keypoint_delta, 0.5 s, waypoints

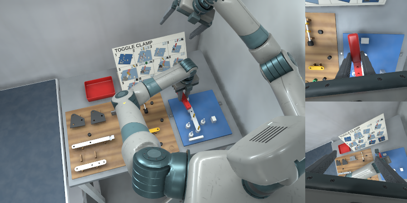R 93 735 777, -39 87 29, 88 45 -14, 128. L 153 1181 719, 0 100 -1, 91 0 41, 29. Camera 1292, -1 86 51, 100 1 0

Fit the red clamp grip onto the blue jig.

R500500500 L537547513475500486526500516
